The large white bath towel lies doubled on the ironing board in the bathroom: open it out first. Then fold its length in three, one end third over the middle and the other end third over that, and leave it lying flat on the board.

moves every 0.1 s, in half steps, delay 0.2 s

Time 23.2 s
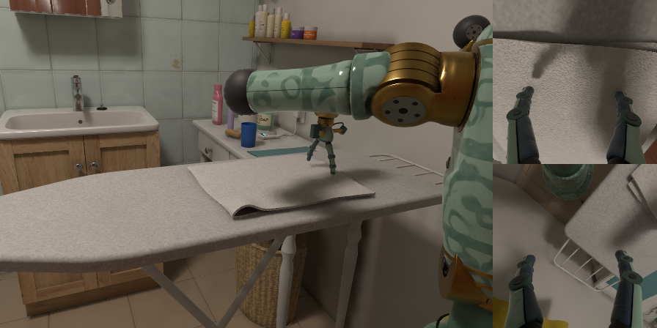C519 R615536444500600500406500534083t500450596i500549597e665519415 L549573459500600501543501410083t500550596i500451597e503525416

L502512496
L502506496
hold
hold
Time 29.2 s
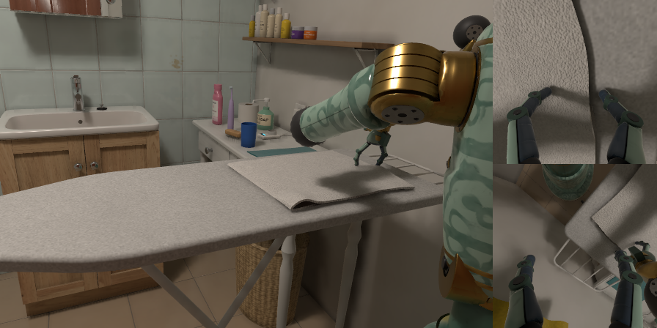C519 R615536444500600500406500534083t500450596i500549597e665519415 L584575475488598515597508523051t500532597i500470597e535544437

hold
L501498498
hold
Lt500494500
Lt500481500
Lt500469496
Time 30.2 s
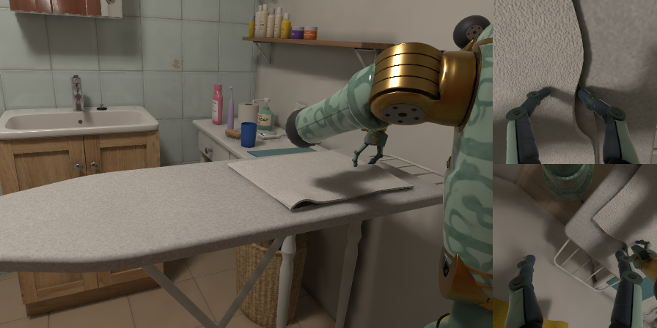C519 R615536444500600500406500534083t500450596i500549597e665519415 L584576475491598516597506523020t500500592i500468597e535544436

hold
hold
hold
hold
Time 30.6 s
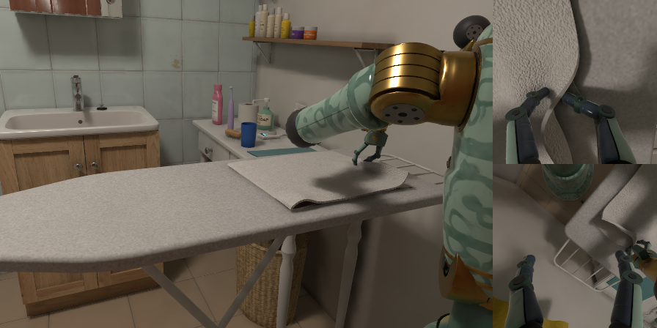C519 R615536444500600500406500534083t500450596i500549597e665519415 L584576475490598516597506523013t500492588i500468596e535544436

hold
Lt500499499
hold
hold
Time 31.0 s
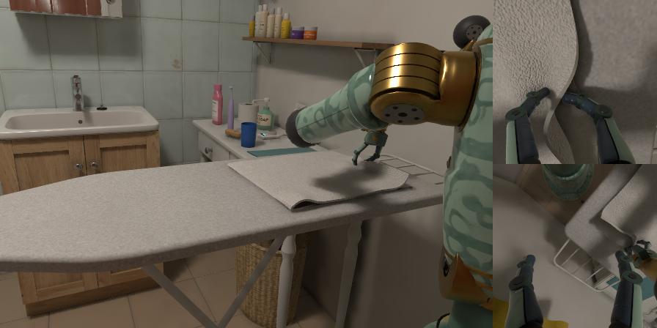C519 R615536444500600500406500534083t500450596i500549597e665519415 L584576475490598516597506523013t500493588i500468596e535544436

Li500511500
Li500525501
Li500526501
Li500524500
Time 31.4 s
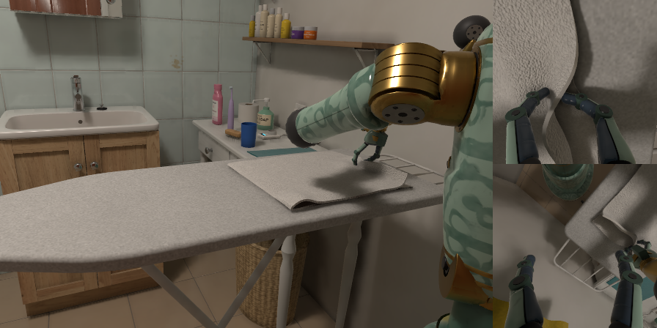C519 R615536444500600500406500534083t500450596i500549597e665519415 L584576475490598516597506523012t500492587i500470597e535544436

hold
Lt500496496
hold
hold
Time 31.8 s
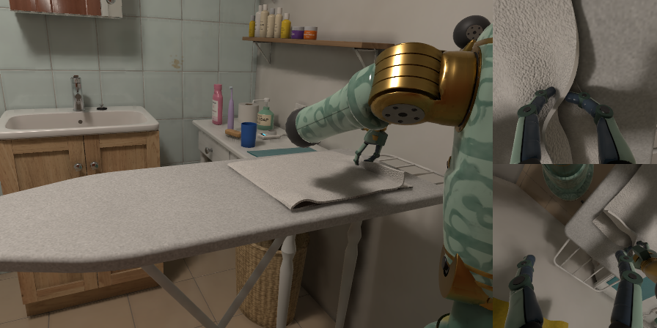C519 R615536444500600500406500534083t500450596i500549597e665519415 L583575475490598516597506524009t500495589i500475600e535544436

hold
hold
Lt500497497
hold
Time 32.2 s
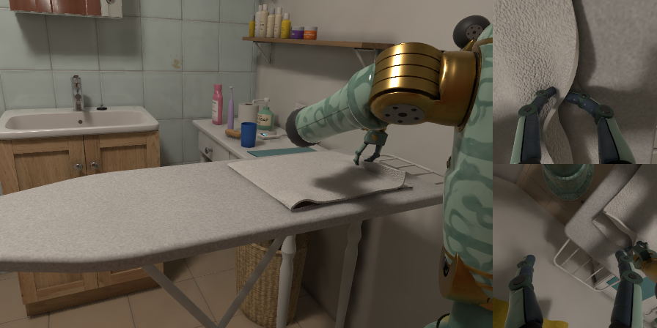C519 R615536444500600500406500534083t500450596i500549597e665519415 L583575475490598516597506524009t500495589i500475600e535544436

hold
L498496495502496495500t500496498
L491488491502490490500
L481480489501484487500
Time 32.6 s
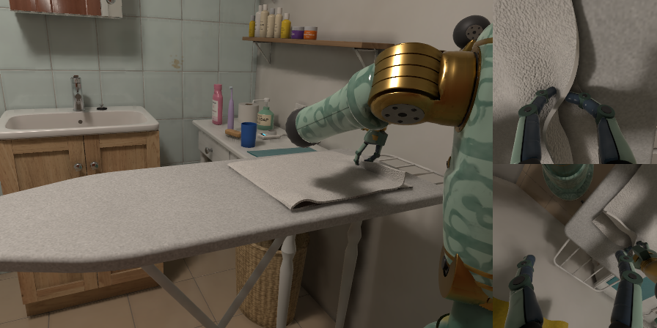C519 R615536444500600500406500534083t500450596i500549597e665519415 L583575475490598516597506524008t500495589i500476600e534544436

L475472487500480485500
L475468487503478484500e481520478
L477472488502482486500e498540475
L484484491501488494500t500497498e505528485
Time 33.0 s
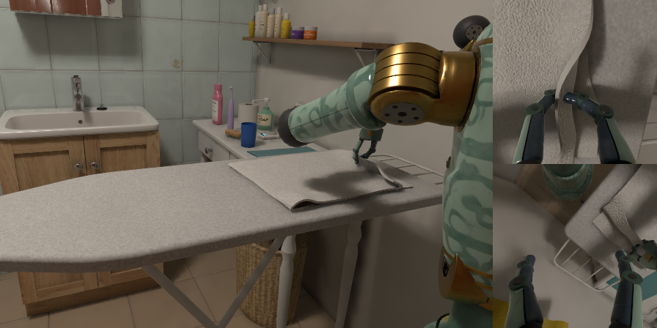C519 R615536444500600500406500534083t500450596i500549597e665519415 L580571474497599516594498534000t500494588i500484600e529543434

Lt500497497
L502496496500500500500
L502498496
L501498498
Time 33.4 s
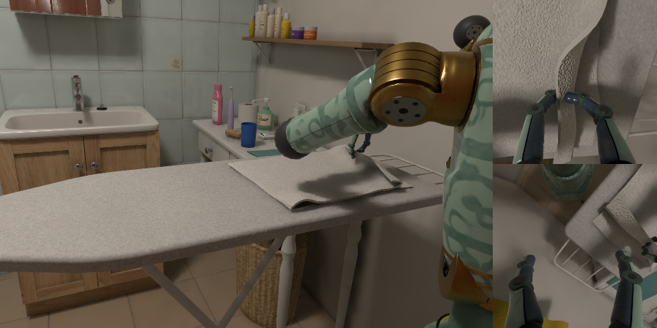C519 R615536444500600500406500534083t500450596i500549597e665519415 L576568472501599517590492543000t500494588i500485600e529549430

hold
hold
hold
Lt500497498
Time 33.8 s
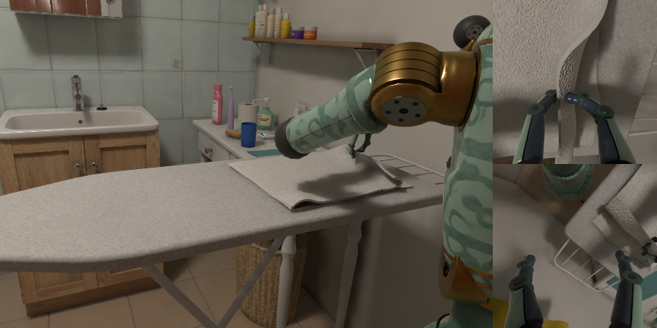C519 R615536444500600500406500534083t500450596i500549597e665519415 L576568472502599517590491542000t500495588i500485600e529549430

hold
hold
L492496488499494493500e499518487
L479492478496488485500e498536471
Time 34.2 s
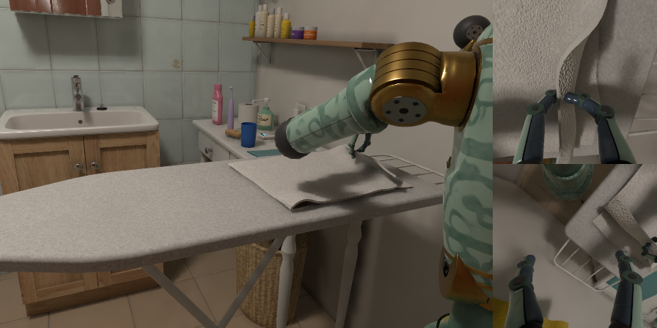C519 R615536444500600500406500534083t500450596i500549597e665519415 L576568472502599517590491542000t500495588i500485600e529549430

L469492471495482478500e498546460
L460492467496478474500e494548449
L447490457500482476500e475540438
L435490449507488479500e451522428
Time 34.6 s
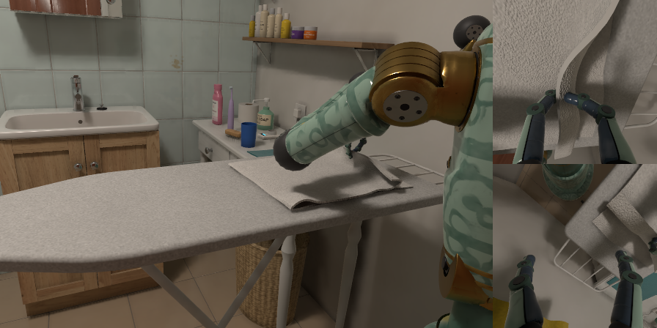C519 R615536444500600500406500534083t500450596i500549597e665519415 L572567469511598515585483550000t500494588i500485600e528555425

L428494450509494484500t500497498e428494420
L426496456507498490500e420472419
L435498464504504495500e443476435
L450498474501506498500
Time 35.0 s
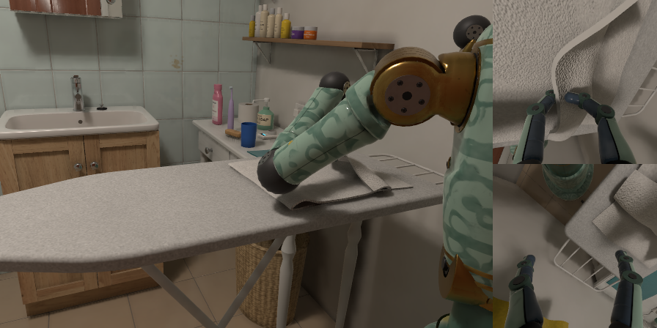C519 R615536444500600500406500534083t500450596i500549597e665519415 L557565458526595520575467557000t500495589i500485600e513558404

L474498484
L492500494
hold
hold
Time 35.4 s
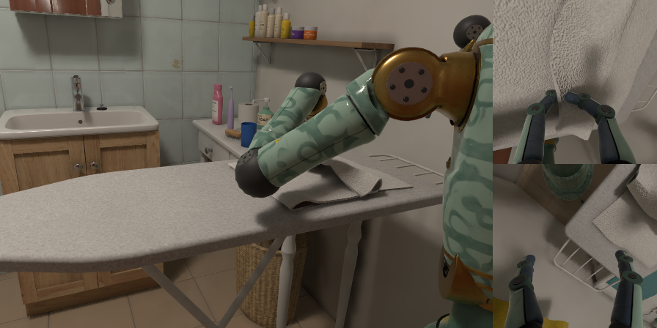C519 R615536444500600500406500534083t500450596i500549597e665519415 L548565454528594520576466555000t500495589i500485600e510557398

L502498496
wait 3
L480500487502502501500e482486477
L454504475504504502500e476484454
L434506466505504504500e478488436
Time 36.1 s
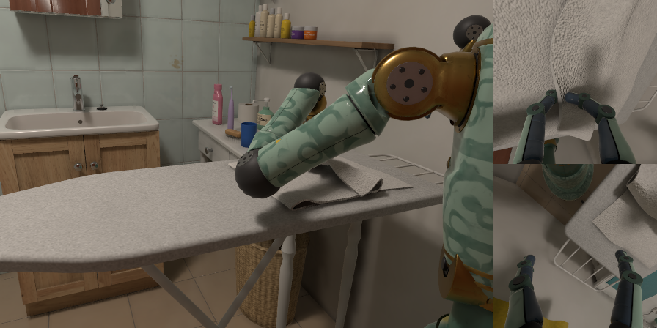C519 R615536444500600500406500534083t500450596i500549597e665519415 L547565454528594520576466555000t500495589i500485600e508556395

L421506461506506505500e484492427
L417508456506506505500e487488422
L417508456506506505500e491486426
L416508458505506504500e499492438
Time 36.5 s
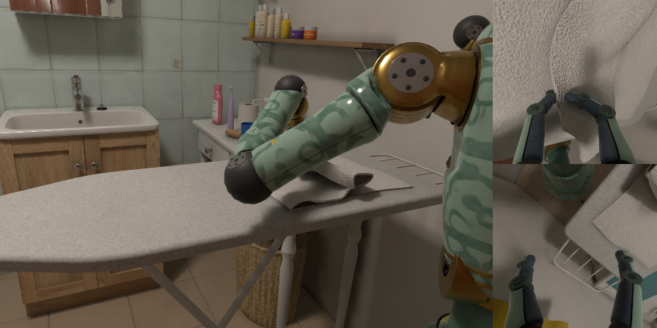C519 R615536444500600500406500534083t500450596i500549597e665519415 L532567446526594523579466550000t500495589i500485600e505554379

L416508458502504501500e498486445
L416508458502504501500e493474451
L413508459
L413506459500504500500
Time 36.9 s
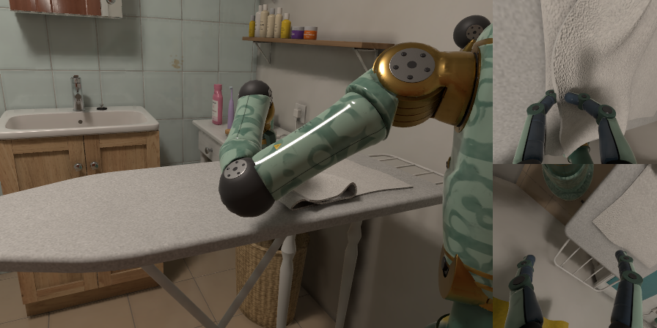C519 R615536444500600500406500534083t500450596i500549597e665519415 L513569437525594525582466546000t500495589i500486600e504550366

L416506458
L416504458499502502500
L416502458
L416502458500502500500
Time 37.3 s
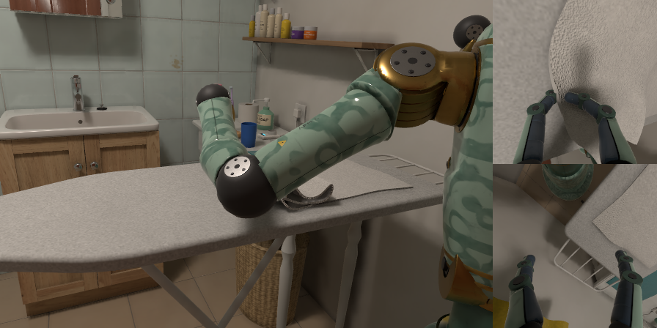C519 R615536444500600500406500534083t500450596i500549597e665519415 L493571429526594524583466544000t500495589i500485600e504548361

L416504458501502503500
L416502458500502509500
L417502456501500513500
L417502456500500520500
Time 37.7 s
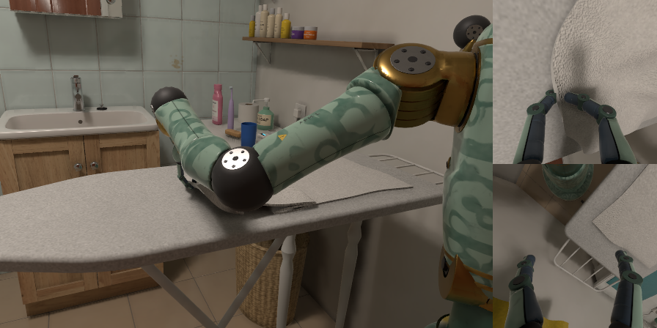C519 R615536444500600500406500534083t500450596i500549597e665519415 L477572421525594524584466543000t500495588i500485600e502545361

L417502456500500524500
L416502458502500525500
L416500458502500525500e493492516
L417500456501500527500e492496523
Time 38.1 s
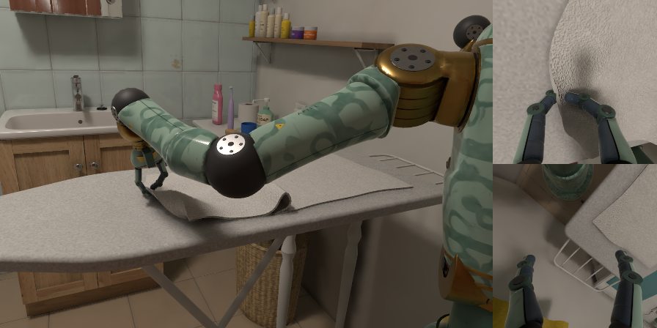C519 R615536444500600500406500534083t500450596i500549597e665519415 L455573411510596524588480543000t500495588i500485600e500539361

L422502459502500525500e490494526
L438502466502498521500e489494526
L458500477501498513500
L480498487499500508500
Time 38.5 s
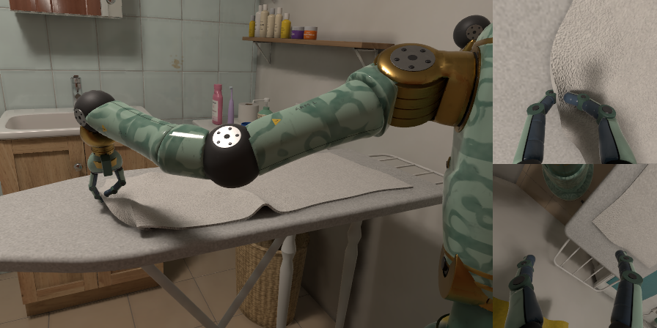C519 R615536444500600500406500534083t500450596i500549597e665519415 L437574402493596526590495543000t500495588i500486600e498538366

L494498493
hold
hold
hold
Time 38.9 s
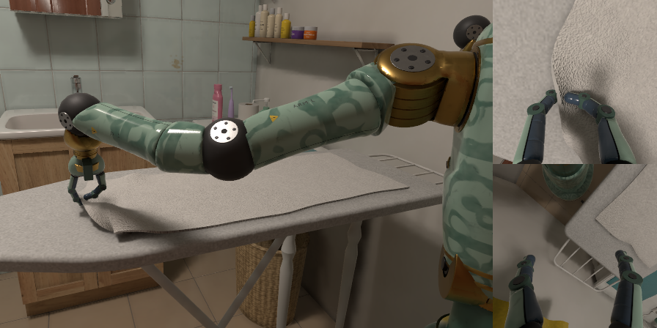C519 R615536444500600500406500534083t500450596i500549597e665519415 L433574400488596525590500543000t500495588i500486600e497537367

L501498498503500499500t500512508i500506497
Lt500529508i500494496
L503498499500500500500t500547504i500482495
L503498499t500537500i500479497
L498496495t500514499i500486499
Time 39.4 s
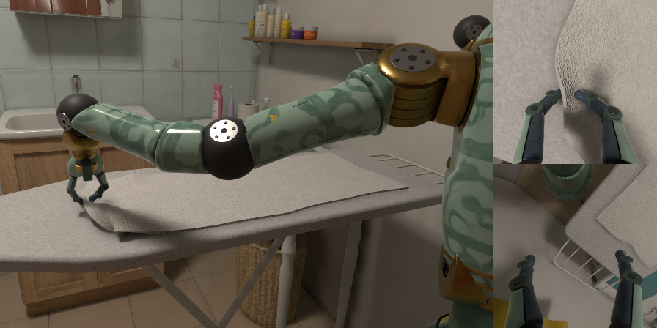C519 R615536444500600500406500534083t500450596i500549597e665519415 L433574400488596526590499543015t500512596i500486597e497537368

L494492493t500497501i500495501
L490486493t500493502i500500501
L486478492t500495501
L489470491
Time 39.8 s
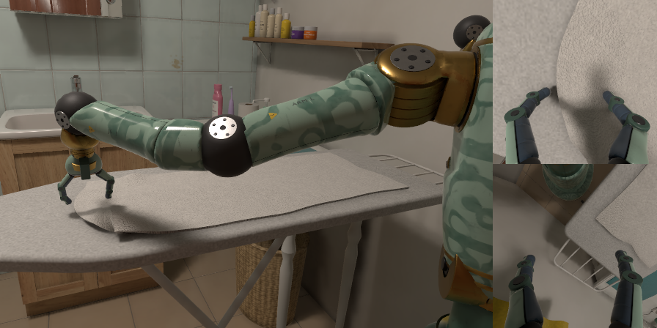C519 R615536444500600500406500534083t500450596i500549597e665519415 L431573399488596526590499543053t500533596i500469596e496535369

L494466493e492486514
L498476499500492500500
L501492503498482499500
L503498503496474498500
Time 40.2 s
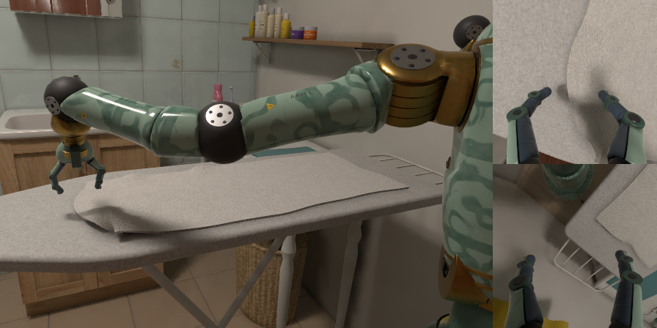C519 R615536444500600500406500534083t500450596i500549597e665519415 L429567399488596525589499546050t500531596i500470597e495532371

L504496506497470497500
L505496509497468497500
L505496509496468498500
L505496509496466498500
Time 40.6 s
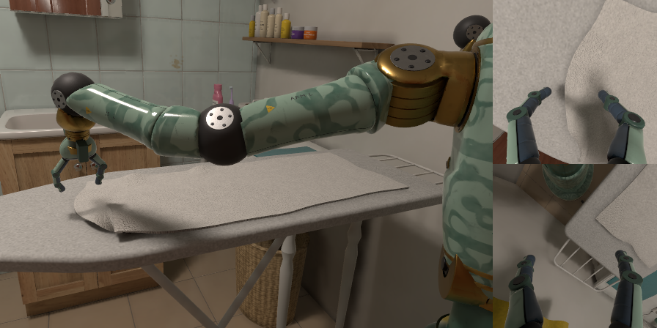C519 R615536444500600500406500534083t500450596i500549597e665519415 L430567401485597520577499564050t500531596i500470597e495534371

L503496508497468497500
L504496506497474497500
L503498503498482499500
L502498501
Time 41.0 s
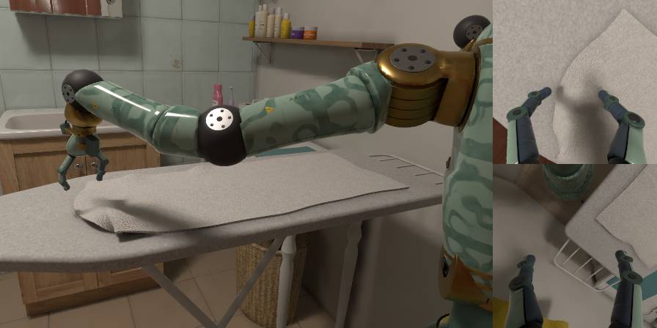C519 R615536444500600500406500534083t500450596i500549597e665519415 L430566403483598513560499580050t500531596i500470597e495534373

L503498499500498500500
hold
hold
L501512494505500502500
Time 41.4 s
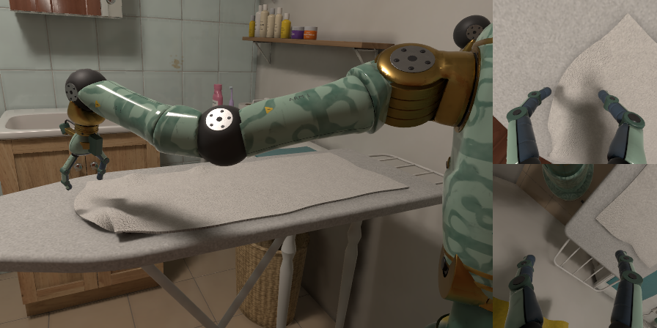C519 R615536444500600500406500534083t500450596i500549597e665519415 L430566403483598512557500582050t500531596i500470597e495534373

L499528488512500503500
L499540487514500504500
L502544490514500504500
L502534495
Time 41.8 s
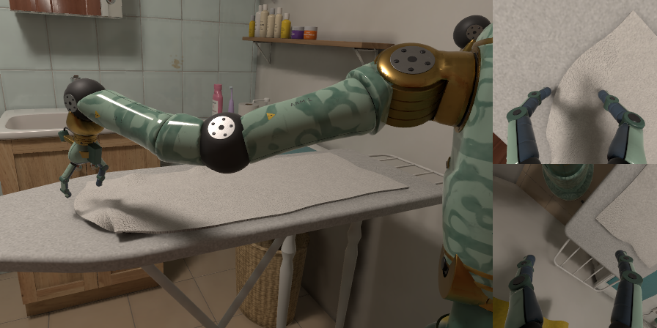C519 R615536444500600500406500534083t500450596i500549597e665519415 L430572402481596519557496582050t500531596i500470597e497538371

L502520496504500502500
hold
hold
hold
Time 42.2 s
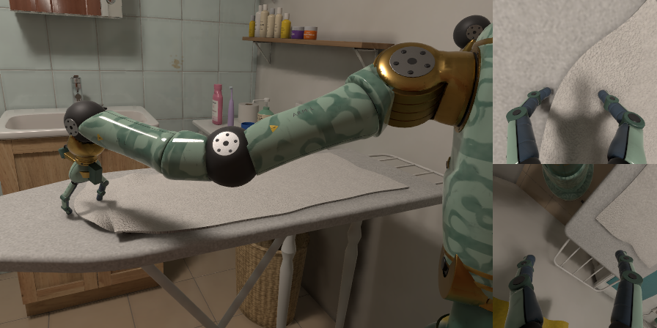C519 R615536444500600500406500534083t500450596i500549597e665519415 L430577401479595523557493582050t500531596i500470596e498541371

L501500498i500513500
Li500514500
hold
Li500509500
Li500506500
Li500506500
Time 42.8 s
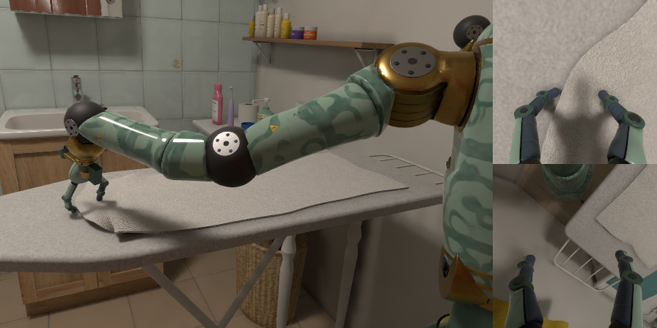C519 R615536444500600500406500534083t500450596i500549597e665519415 L430577401479595522557493582039t500531596i500481596e498541371

Li500507499
Li500508499
Li500508499
Li500506499
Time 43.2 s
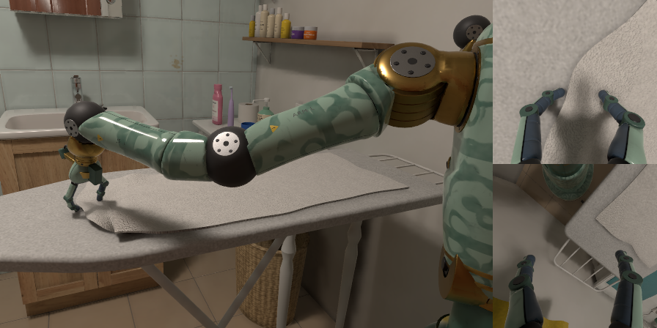C519 R615536444500600500406500534083t500450596i500549597e665519415 L430577401479595523557493582034t500531596i500487596e498541371

hold
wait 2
L502496496
hold
hold
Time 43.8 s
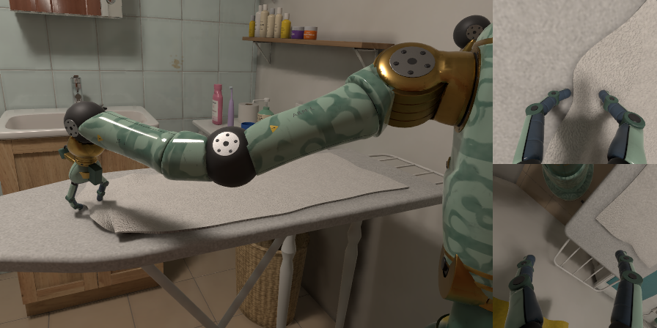C519 R615536444500600500406500534083t500450596i500549597e665519415 L430577401479595523557493582029t500531596i500491596e498541371

hold
Li500513493
Li500518485
hold
Li500509491
hold
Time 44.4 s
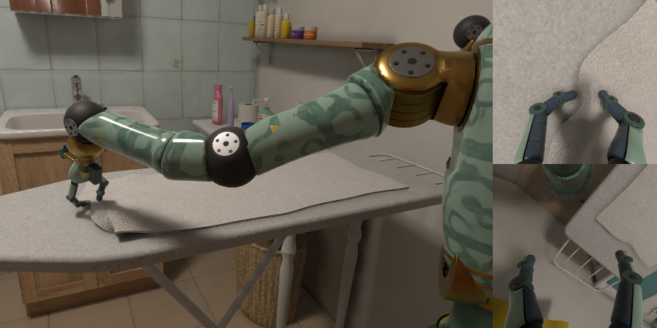C519 R615536444500600500406500534083t500450596i500549597e665519415 L430577401479595523557493582016t500531596i500504587e498541371

L501498498
hold
hold
hold
hold
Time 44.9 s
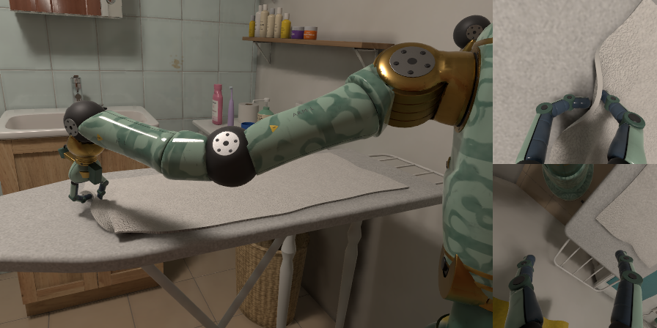C519 R615536444500600500406500534083t500450596i500549597e665519415 L430577401479595523557493582010t500531596i500510581e498541371

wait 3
Lt500487500
Lt500474500
hold
hold
Lt500487498
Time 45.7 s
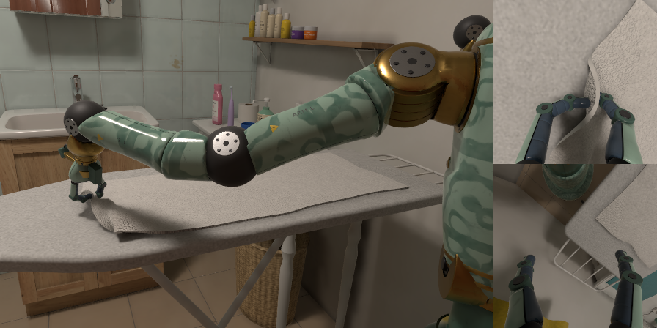C519 R615536444500600500406500534083t500450596i500549597e665519415 L430577402479595523557493582000t500518599i500508583e498541371

hold
L500502496
hold
hold
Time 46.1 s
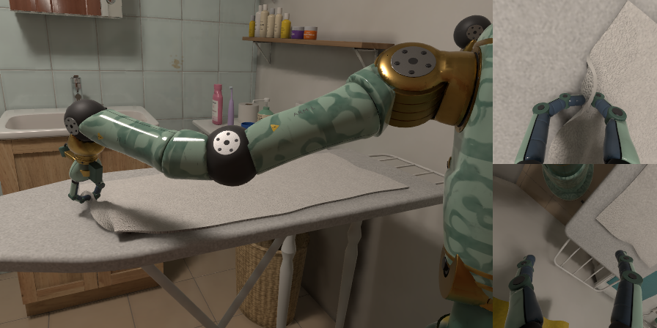C519 R615536444500600500406500534083t500450596i500549597e665519415 L430576402480595523557492582001t500516599i500504586e498541371

L503498497496506500500
L506494501493514501500
L511490505488522501500
L515484507487528501500
L516480507487530501500
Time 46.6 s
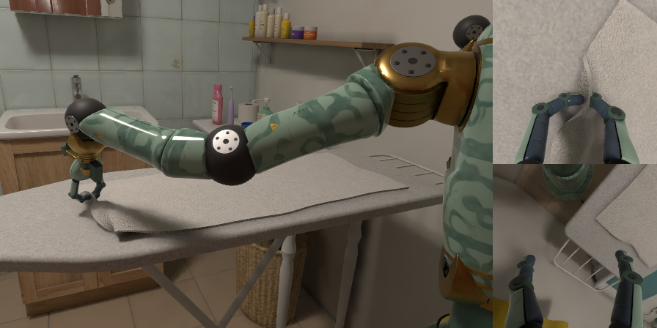C519 R615536444500600500406500534083t500450596i500549597e665519415 L431576402481596521563496578000t500514599i500504585e498540371

L517478510488532501500
L517480510488532501500
L516482509487532501500
L514482508487528501500
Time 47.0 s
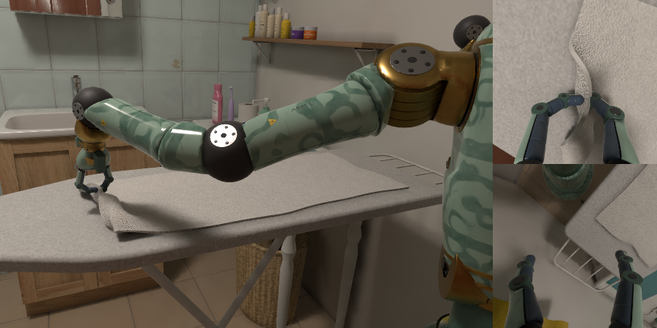C519 R615536444500600500406500534083t500450596i500549597e665519415 L434572404484598515579503561000t500514599i500504585e497538370

L513484506488524501500
L508490501495514502500
hold
L501498498500500500500
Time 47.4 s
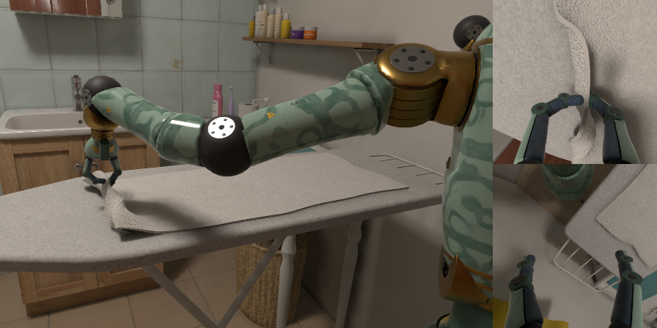C519 R615536444500600500406500534083t500450596i500549597e665519415 L436569406486599509589508545000t500514599i500504585e496537370

hold
hold
hold
L507494503497494501500
